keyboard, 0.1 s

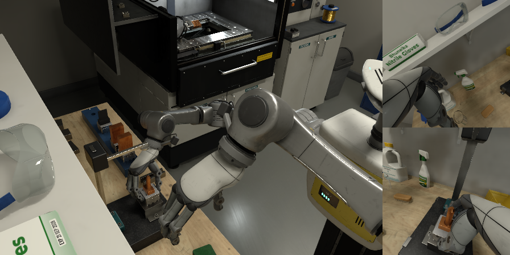R -129 855 796, 22 92 -34, -83 -1 -56, 51, tips 13 17 134, 25 84 135, 6 84 136, -11 84 132. L 10 511 421, -5 100 7, 83 0 56, 92, tips 10 3 134, 25 -104 136, 6 -106 135, -11 -106 131. Camera 987, 1 59 81, 100 -1 0

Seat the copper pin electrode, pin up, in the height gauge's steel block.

R> a2 r4 w3 x1 index 0 1 0 L> a8 f7 w20 i3 j2 x14 thumb 0 -2 -1 index 0 2 0 middle 0 -2 0 ring 0 -2 0
